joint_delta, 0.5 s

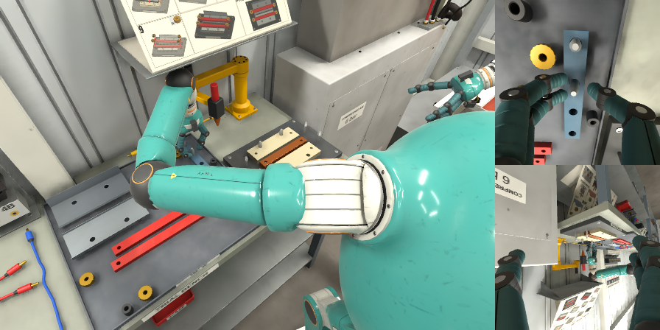R joints 13 58 27 119 110 -80 -138, 398 -284 152, 26 79 -56, -95 31 0, 126, tips 0 -75 146, 12 74 147, -12 74 147. L joints 58 68 -25 88 -108 99 -44, 523 402 39, 0 0 -100, 37 -93 0, 23, tips 0 21 145, 12 -20 146, -12 -20 147. Torso joints 415. Base. Camera -146 431 683, 64 -20 -74, -29 -96 0

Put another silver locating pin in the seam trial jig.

Rt500500500i500500500m500500500 L500500500500500500500483t500492500i500508500m500510500
